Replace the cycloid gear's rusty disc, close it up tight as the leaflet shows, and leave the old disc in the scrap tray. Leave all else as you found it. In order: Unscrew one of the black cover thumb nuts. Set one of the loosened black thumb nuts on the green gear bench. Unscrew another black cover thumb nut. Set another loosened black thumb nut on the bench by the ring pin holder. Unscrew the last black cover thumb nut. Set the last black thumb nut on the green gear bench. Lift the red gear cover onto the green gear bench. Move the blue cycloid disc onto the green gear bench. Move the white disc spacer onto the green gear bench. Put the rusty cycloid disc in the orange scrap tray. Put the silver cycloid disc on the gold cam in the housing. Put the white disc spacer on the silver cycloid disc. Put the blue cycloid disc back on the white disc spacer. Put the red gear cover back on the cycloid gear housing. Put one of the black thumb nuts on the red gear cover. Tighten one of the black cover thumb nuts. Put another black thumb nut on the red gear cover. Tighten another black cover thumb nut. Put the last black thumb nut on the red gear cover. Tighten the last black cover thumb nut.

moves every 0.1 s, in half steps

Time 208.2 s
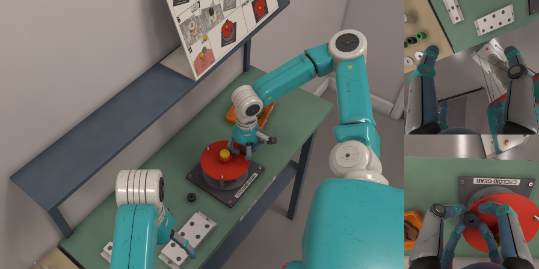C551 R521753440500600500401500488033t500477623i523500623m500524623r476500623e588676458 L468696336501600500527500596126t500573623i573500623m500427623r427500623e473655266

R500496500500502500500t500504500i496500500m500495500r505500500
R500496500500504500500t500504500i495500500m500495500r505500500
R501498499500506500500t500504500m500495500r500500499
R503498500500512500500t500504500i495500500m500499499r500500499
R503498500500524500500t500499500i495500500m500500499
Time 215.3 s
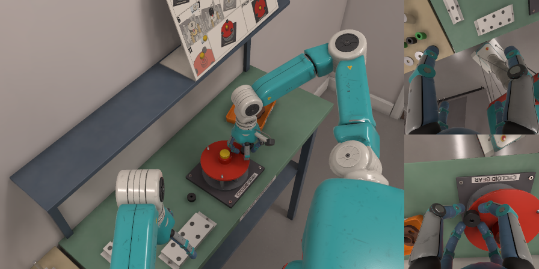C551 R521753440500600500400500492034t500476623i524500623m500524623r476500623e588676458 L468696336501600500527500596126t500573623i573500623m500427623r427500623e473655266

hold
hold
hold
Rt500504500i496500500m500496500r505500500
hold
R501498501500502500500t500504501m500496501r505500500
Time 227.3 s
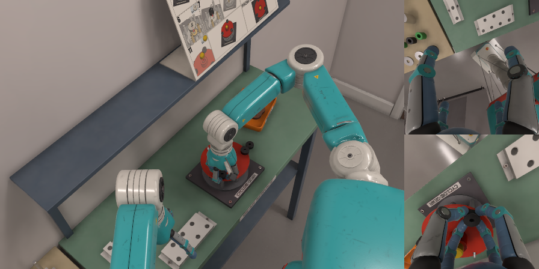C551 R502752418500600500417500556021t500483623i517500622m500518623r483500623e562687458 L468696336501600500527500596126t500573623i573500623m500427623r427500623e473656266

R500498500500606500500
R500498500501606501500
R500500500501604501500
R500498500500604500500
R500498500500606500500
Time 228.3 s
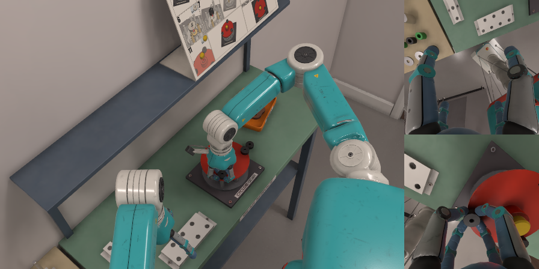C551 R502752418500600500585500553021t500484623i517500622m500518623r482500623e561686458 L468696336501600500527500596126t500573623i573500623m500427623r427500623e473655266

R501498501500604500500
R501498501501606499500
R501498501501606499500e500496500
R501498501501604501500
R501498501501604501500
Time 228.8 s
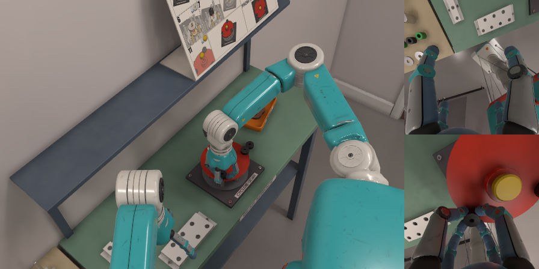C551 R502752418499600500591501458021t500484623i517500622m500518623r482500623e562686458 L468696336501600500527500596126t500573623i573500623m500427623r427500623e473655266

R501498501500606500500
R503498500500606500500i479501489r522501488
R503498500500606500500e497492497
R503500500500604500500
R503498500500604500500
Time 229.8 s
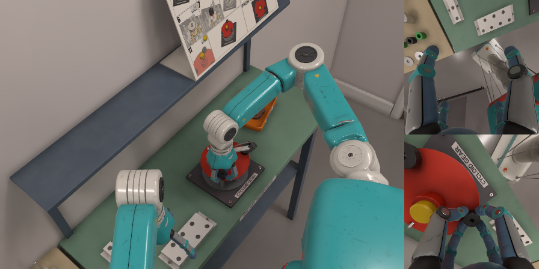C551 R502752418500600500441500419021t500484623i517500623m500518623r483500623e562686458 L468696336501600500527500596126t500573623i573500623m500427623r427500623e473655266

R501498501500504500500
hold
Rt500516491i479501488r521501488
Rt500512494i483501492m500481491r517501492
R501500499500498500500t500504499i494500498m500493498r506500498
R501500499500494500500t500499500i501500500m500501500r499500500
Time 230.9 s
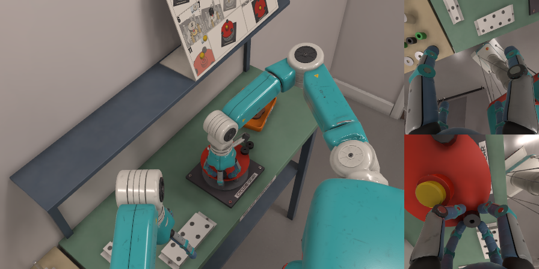C551 R502753418500600500484500401031t500478623i522500623m500523623r478500623e562686458 L468696336501600500527500596126t500573623i573500623m500427623r427500623e473655266

R501496499500394500500m500501500
R501496499500394500500
R500498500500394500500
R503498500500394500500
R503498500499394501500
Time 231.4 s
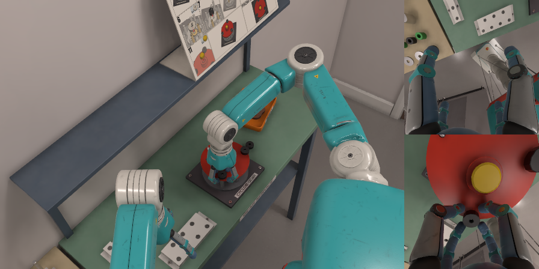C551 R502753418500600500581500442035t500476623i524500623m500524623r476500623e562686458 L468696336501600500527500596126t500573623i573500623m500427623r427500623e473655266

R501496499499394501500e499498499
R501496499500394500500
R500498500500394500500
R500498500500394500500
R501498499499394501500e499498499
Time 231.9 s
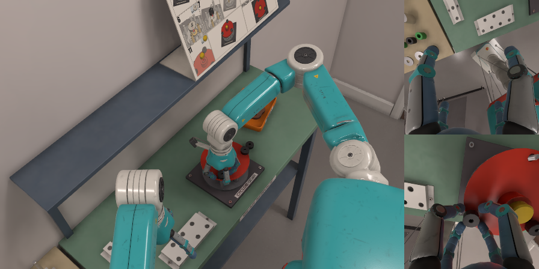C551 R502753418500600500593500538035t500476623i524500623m500524623r476500623e561687458 L468696337501600500527500596126t500573623i573500623m500427623r427500623e473655266

R503498500499392501500
R503496500500392500500
R503496500500394500500
R501498499500394500500
R501498499500394500500e500496500
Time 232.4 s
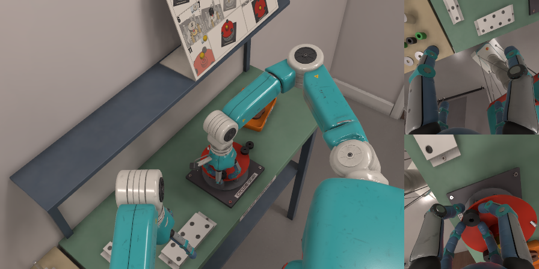C551 R502753418500600500516500599035t500476623i524500623m500524623r476500623e562687458 L468696336501600500527500596126t500573623i573500623m500427623r427500623e473655266

R501498499500394500500
R500496500500394500500
R503498500500392500500
R503498500499394501500
R501498499500394500500
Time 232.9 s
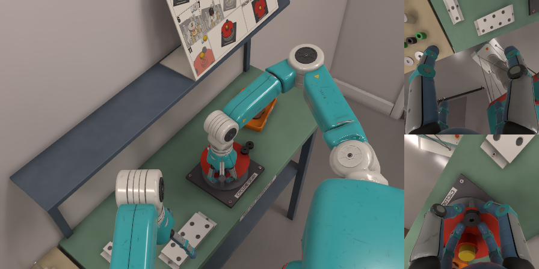C551 R502753418499600500425499566035t500476623i524500623m500524623r476500623e562687458 L468696336501600500527500596126t500573623i573500623m500427623r427500623e473655266

R501498499500394500500e500496500
R500498500500392500500
R501496501500394500500
R503496500500394500500
R501498499500400500500
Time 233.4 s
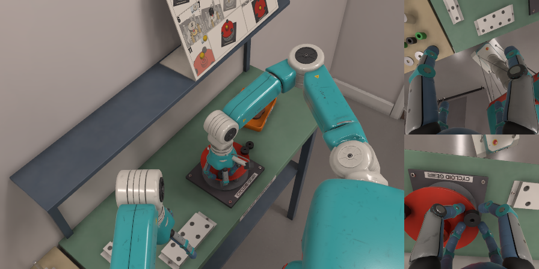C551 R502753418499600500404499472035t500476623i524500623m500524623r476500623e562687458 L468696336501600500527500596126t500573623i573500623m500427623r427500623e473655266

R501498499500438500500
R500498500500478500500
hold
hold
Rt500505500i497500501m500495500r503500501
R503496500500502500500i496500501r504500501
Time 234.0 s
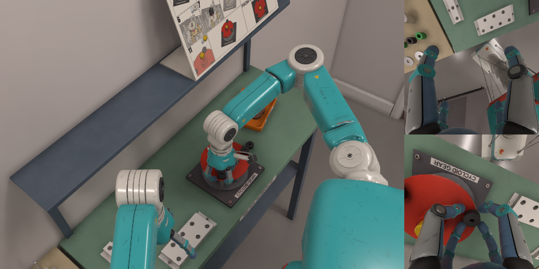C551 R502753418499600500411500455033t500477623i524500623m500524623r477500623e562687458 L468696336501600500527500596126t500573623i573500623m500427623r427500623e473655266

R503496500500504500500t500506500i495500500m500494500r504500500
R501498499500506500500t500505500i494500500m500494500r506500500
R501498499500512500500t500506500i494500500m500494500r506500500
R501498499500524500500t500500499i499500500m500499500
R501498499500556500500t500505497i493500496m500492496r506500497e500492500
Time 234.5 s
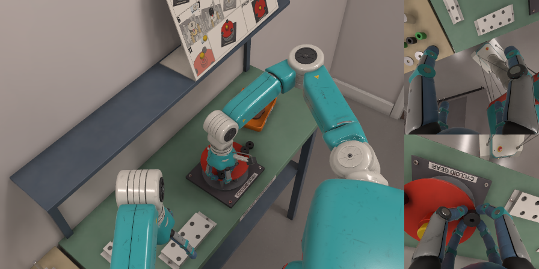C551 R502753418500600500406500465024t500482624i519500625m500519625r481500624e562687458 L468696336501600500527500596126t500573623i573500623m500427623r427500623e473655266

R501500499500590500500t500512494i484500492m500483491r514500492
R501498499500604500500t500516492i479500488m500478488r520500488
R503496500500606500500i480500489
R501496501500608500500i480500489
R500496500500608500500t500515492m500478488
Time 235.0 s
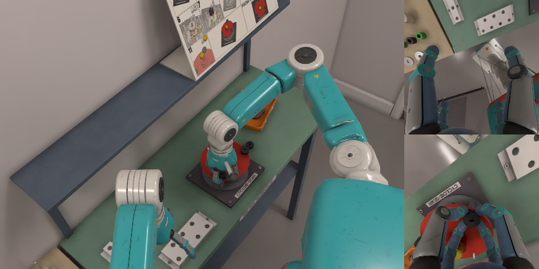C551 R502753418500600500416500555021t500483623i518500623m500518623r483500623e562687458 L468696336501600500527500596126t500573623i573500623m500427623r427500623e473655266

R500496500500608500500i479500489r520500489
R501496501500608500500t500516492i478500488m500477487r521500488e497494497
R503496500500608500500t500517491
R503496500501608501500
R501496501503608500500
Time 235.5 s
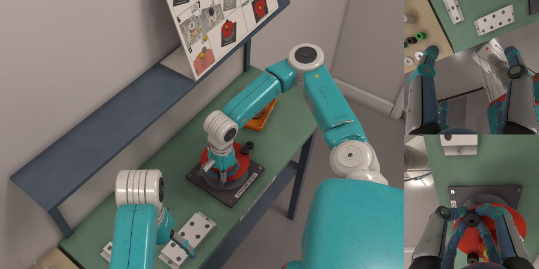C551 R502753418499600500504500600021t500483623i518500623m500517623r483500623e562686458 L468696336501600500527500596126t500573623i573500623m500427623r427500623e473655266

R501496501501606499500
R501496501500608500500
R501496501500608500500e499496499
R503496500500606500500
R503496500501608501500
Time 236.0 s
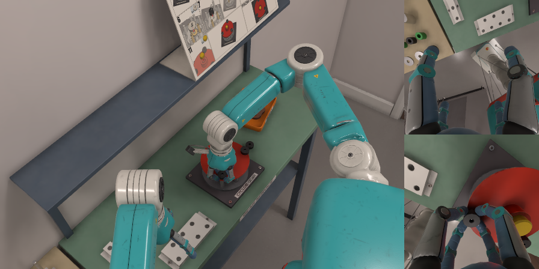C551 R502753418500600500587500550021t500483623i517500623m500517623r483500623e562686458 L468696336501600500527500596126t500573623i573500623m500427623r427500623e473655266

R503496500500608500500
R503496500500606500500
R503496500501608499500e500492500
R503496500501608499500
R503496500500606500500
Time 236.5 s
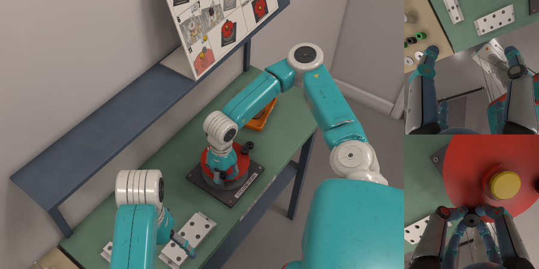C551 R502753418500600500588500452021t500483623i517500623m500517623r483500623e561686458 L468696336501600500527500596126t500573623i573500623m500427623r427500623e473655266

R503496500500606500500
R503496500500608500500
R503496500500608500500
R503496500500608500500
R503496500500608500500
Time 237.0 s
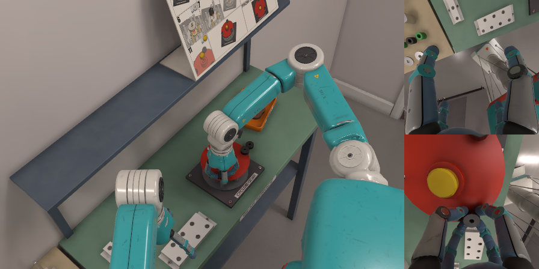C551 R502753418499600500505500400021t500483623i517500623m500518623r483500623e562686458 L468696336501600500527500596126t500573623i573500623m500427623r427500623e473655266

R501496499501608499500e496494499
R501496499501600499500
R503496500500560500500
R503496500499522501500
hold
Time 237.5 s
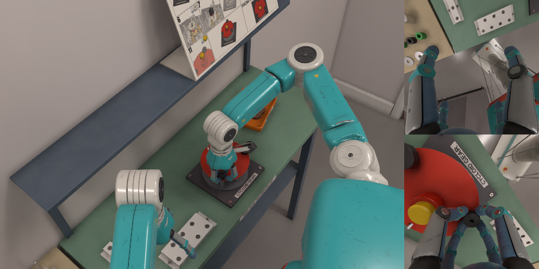C551 R502753418500600500441500420021t500483623i517500623m500518623r483500623e562686458 L468696336501600500527500596126t500573623i573500623m500427623r427500623e473655266

Rr522499487
Rt500512494i483500492m500482491r517500491
R501496499500498500500t500504498i494500497m500493497r506500497
R501496499500494500500t500499500i501500500m500501500r499500500
R503496500500482500500t500498500i502500500m500502500r498500500
R503496500500468500500t500497500i503500500m500503500r497500500
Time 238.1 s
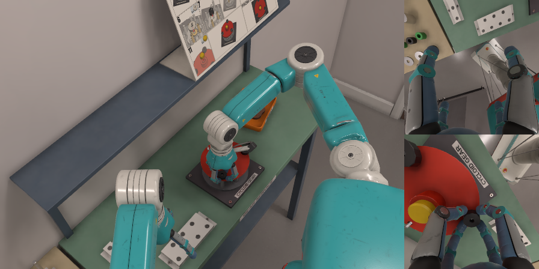C551 R502753418500600500446500416025t500481623i519500623m500520624r481500623e562686458 L468696336501600500527500596126t500573623i573500623m500427623r427500623e473655266

R501498499500438500500t500496500i504500500m500504500r496500500
R501498499500408500500t500496500i504500500m500504500r496500500
R501498501500396500500
R500496500500394500500e501494501
R501496499499394501500
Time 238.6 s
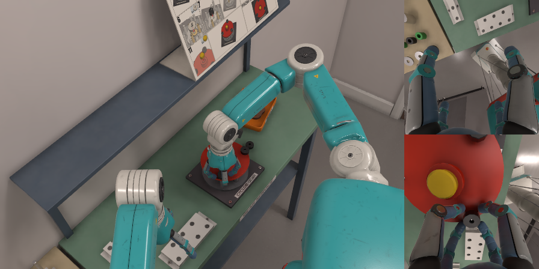C551 R502753418500600500524500403034t500476623i524500623m500524624r476500623e561686458 L468696337501600500527500596126t500573623i573500623m500427623r427500623e473655266

R501496499499394501500
R503498500501394501500
R503498500501392501500
R501498499500392500500
R501496499500394500500
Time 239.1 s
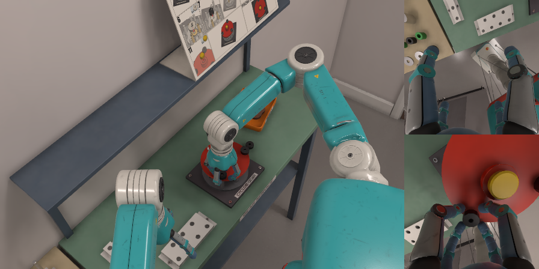C551 R502753418500600500595500469034t500476623i524500623m500524624r476500623e562687458 L468696336501600500527500596126t500573623i573500623m500427623r427500623e473655266

R500496500500394500500e500494500
R500498500500394500500
R501496499500394500500
R503498500500392500500
R503498500499392501500
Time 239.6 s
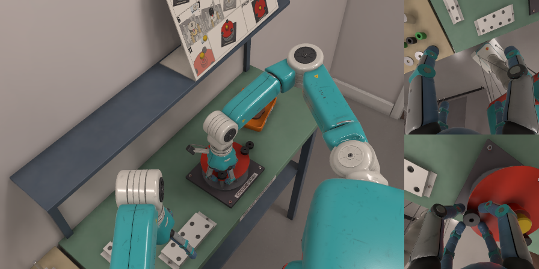C551 R502753418500600501576500565034t500476623i524500623m500524624r476500623e561686458 L468696336501600500527500596126t500573623i573500623m500427623r427500623e473655266

R501496499499394501500
R501496499500394500500e500494500
R503498500500394500500
R500496500500394500500
R501498501500394500500
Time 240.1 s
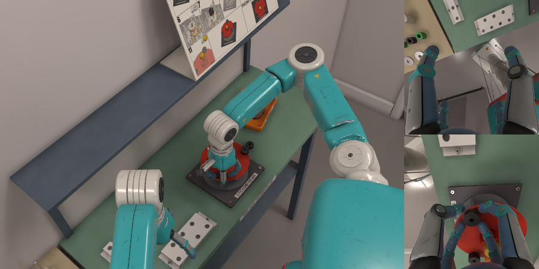C551 R502753418499600500486500599034t500476623i524500623m500524624r476500623e562686458 L468696336501600500527500596126t500573623i573500623m500427623r427500623e473655266

R501498499500394500500
R501496499500394500500
R501496499500392500500
R503498500500394500500e499496499
R503498500500394500500
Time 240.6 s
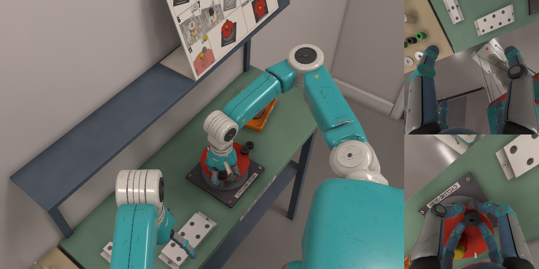C551 R502753418500600500408499540034t500476623i524500623m500524624r476500623e562687458 L468696336501600500527500596126t500573623i573500623m500427623r427500623e473655266

R500496500500394500500
R500496500500394500500
R501498499500400500500
R503498500500438500500
hold
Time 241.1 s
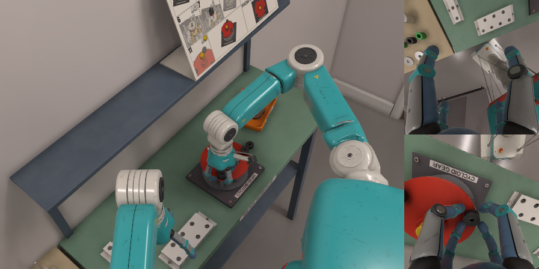C551 R502753418500600500410500456034t500476623i524500623m500524624r476500623e562687458 L468696336501600500527500596126t500573623i573500623m500427623r427500623e473655266

hold
R501498499500500500500
Rt500505500i495500500m500494500r505500500
Rt500506500i494500500
R501496501500502500500t500506500m500493499r505500500
R503496500500504500500t500506500i494500500m500493499r506500500
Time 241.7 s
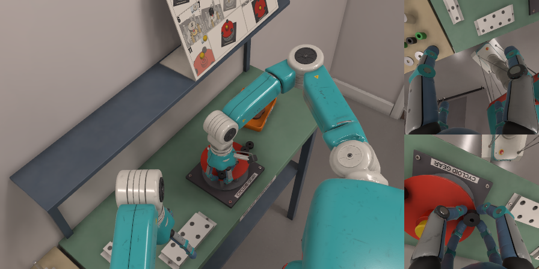C551 R502753418500600500411500455025t500481624i520500624m500520624r480500623e562687458 L468696336501600500527500596126t500573623i573500623m500427623r427500623e473655266

R501498499500506500500t500501499i499500499m500498499
R500498500500512500500t500504498i495500498m500494498r505500498
R500498500500524500500t500510495i487500493m500485493r513500493
R501498499500556500500t500516492i478500488m500478488r520500488e500494500
R501496499500590500500t500517491i476500487m500476486r522500487
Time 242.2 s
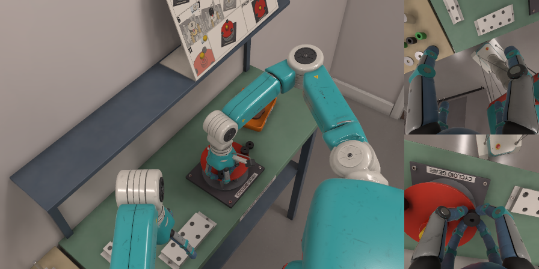C551 R502753418500600500402500478022t500483623i518500623m500518623r483500623e562687458 L468696337501600500527500596126t500573623i573500623m500427623r427500623e473655266

R501496499500604500500
R501496499501606501500
R501496499501608501500i478500488
R503496500500608500500
R501496501500608500500e499496499
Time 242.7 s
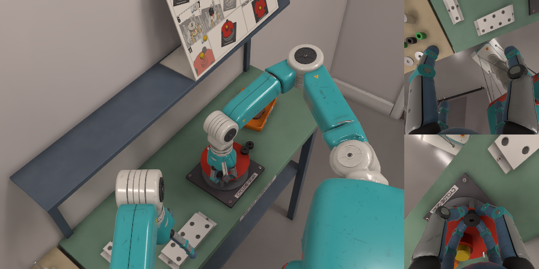C551 R502753418500600500429500571021t500483623i517500623m500518623r483500623e562687458 L468696336501600500527500596126t500573623i573500623m500427623r427500623e473655266

R501496501500606500500
R503496500500606500500
R503496500500608500500
R501496501500608500500e497496497
R503496500500608500500
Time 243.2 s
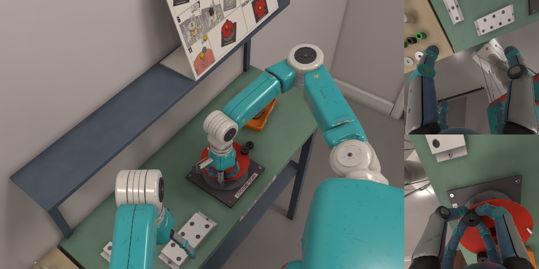C551 R502753418500600500523500597021t500483623i517500623m500518623r483500623e562686458 L468696336501600500527500596126t500573623i573500623m500427623r427500623e473655266

R503496500503608500500
R503496500501606499500
R503496500500606500500
R503496500500608500500e499496499
R503496500500608500500
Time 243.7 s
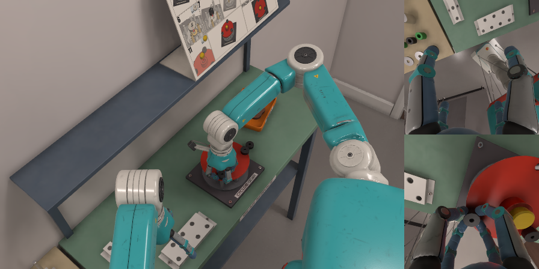C551 R502753418500600500595500532021t500483623i517500623m500518623r483500623e562686458 L468696337501600500527500596126t500573623i573500623m500427623r427500623e473655266

R503496500500608500500
R503496500500608500500
R503496500501608499500
R503496500501608499500e500494500
R503496500500606500500
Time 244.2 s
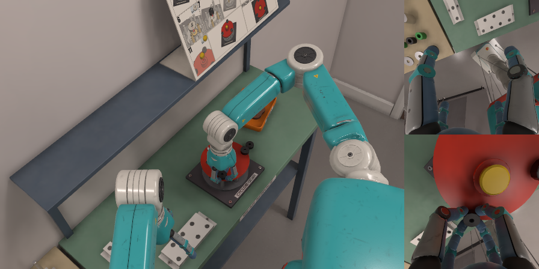C551 R502753418500600500576500435021t500483623i517500623m500518623r483500623e562686458 L468696336501600500527500596126t500573623i573500623m500427623r427500623e473655266

R503496500500606500500
R503496500500608500500
R503496500500608500500
R501496499500608500500
R501496499500608500500e500494500
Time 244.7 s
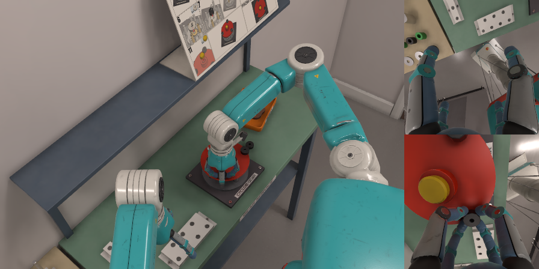C551 R502753418499600500485500401021t500483623i517500623m500518623r483500623e562686458 L468696336501600500527500596126t500573623i573500623m500427623r427500623e473655266

R501496499500600500500
R501496499500562500500
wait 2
R501496499500500500500
hold
Rt500513494i483499492m500482491r517499492
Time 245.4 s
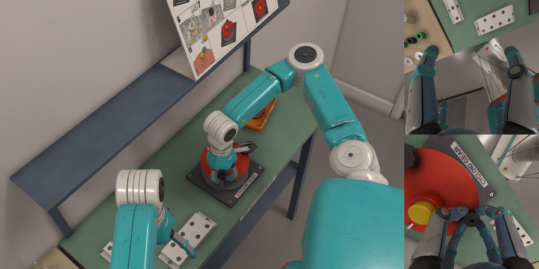C551 R502753418500600500441500419021t500483623i517500623m500518623r483500623e562686458 L468696337501600500527500596126t500573623i573500623m500427623r427500623e473655266

R501496499500498500500t500504498i494500497m500494497r506500497
R501496499500494500500t500499500i501500500m500501500r499500500
R501496499500484500500t500498500i502500500m500502500r498500500
R503496500500468500500t500497500i503500500m500503500r497500500
R503498500500438500500t500496500i504500500m500504500r496500500
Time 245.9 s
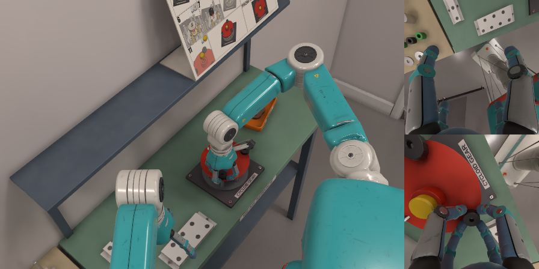C551 R502753418500600500458500409027t500480624i520500623m500521623r480500623e562686458 L468696336501600500527500596126t500573623i573500623m500427623r427500623e473655266

R503498500500410500500t500496500i504500500m500504500r496500500
R501498499500396500500
R501498499500394500500
R500496500499394501500e499496499
R500496500499394501500
